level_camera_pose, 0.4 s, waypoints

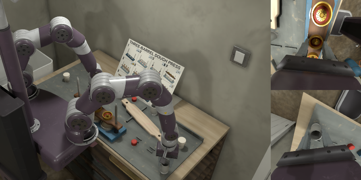R 184 1156 833, 0 100 0, -99 0 14, 40. L -160 1094 1146, 0 100 0, -68 0 -73, 46. Base. Camera 1226, 3 65 76, 100 -4 0
R546789458500600500401500514040 L460773536500600500432500427046 B500500500

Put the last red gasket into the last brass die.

R546787458499600500401500514036 L460771536500600500432500427046
